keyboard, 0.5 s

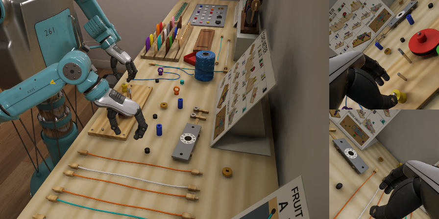R -107 489 568, -1 100 0, 99 1 -16, 38, tips 15 21 124, 21 74 125, 4 74 125. L -175 559 986, 0 100 0, -95 0 32, 32, tips 15 -23 124, 22 -70 125, 4 -71 125. Base. Camera 643, -1 59 81, 100 1 0

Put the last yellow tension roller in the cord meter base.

R> d59 f12 s37 e5 x1 thumb 0 -3 0 index 0 -1 1 middle 0 -1 0 L> d46 r37 w34 e7 x1
